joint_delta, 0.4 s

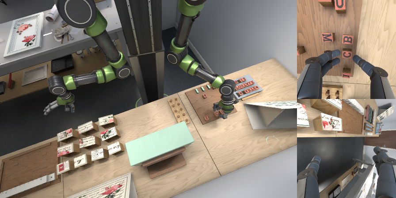R joints 70 -15 125 0 -100 0, 218 -595 1082, 26 -72 -65, 22 -61 76, 126, tips 0 -75 146, 12 74 147, -12 74 147. L joints 42 -16 102 24 -56 138, 346 414 913, -4 0 -100, 99 14 -4, 31, tips 0 24 146, 12 -23 146, -12 -23 147. Torso joints 828. Base. Camera 611 -22 1799, -46 -2 -89, 15 98 -10

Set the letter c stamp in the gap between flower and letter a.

Ri500500500m500500500 L498503480501518499499t500500500i500500500m500500500 B500500500
